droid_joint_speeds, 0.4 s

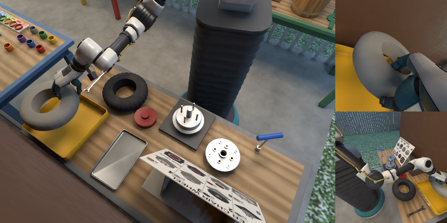R joints 20 37 73 -1 -60 48, 514 -606 185, 12 -18 -98, 63 -75 22, 50, tips 15 13 124, 23 78 126, 7 79 125, -10 43 56, -22 42 51. Torso joints 462. Base. Camera 910 -91 887, -50 -12 -86, -23 97 -1

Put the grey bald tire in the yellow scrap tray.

[0.02, -0.13, -0.30, -0.17, 0.29, 0.07, 0.63, 0.000, 0.000, 0.000, 0.000, 0.000, 0.000, 0.000, 0.000, 0.000, 0.000, 0.000, 0.000, 0.000, 0.000, 0.000, 0.000, 0.000, 0.000, 0.000]
